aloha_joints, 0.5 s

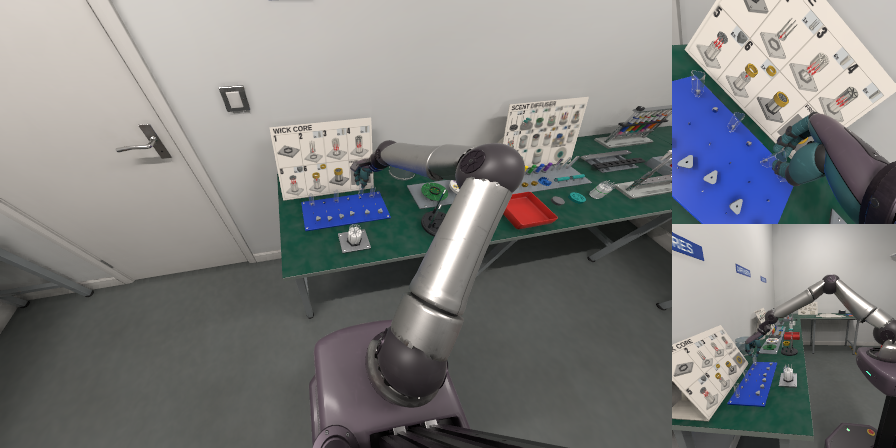R joints 36 53 42 78 -29 26 -11, 698 -65 892, 0 0 -100, 96 28 -1, 9, tips 15 31 125, 25 55 126, 6 56 126, -10 41 61, -22 40 55. Torso joints 637. Base. Head -9 52. Camera 18 141 1516, 61 -9 -79, -15 -99 0
[0.635, 0.929, 0.725, 1.357, -0.514, 0.456, -0.193, 0.10, 0.015, 0.031, 0.125, 0.025, 0.055, 0.126, 0.006, 0.056, 0.126, -0.010, 0.041, 0.061, -0.022, 0.040, 0.055, 0.637, 0.000, 0.000, 0.000, -0.150, 0.901]

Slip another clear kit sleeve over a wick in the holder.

[0.804, 0.714, 0.877, 1.672, -0.448, 0.430, -0.261, 0.00, 0.016, 0.037, 0.123, 0.024, 0.052, 0.125, 0.006, 0.053, 0.124, -0.010, 0.041, 0.061, -0.021, 0.040, 0.055, 0.637, 0.000, 0.000, 0.000, -0.149, 0.901]
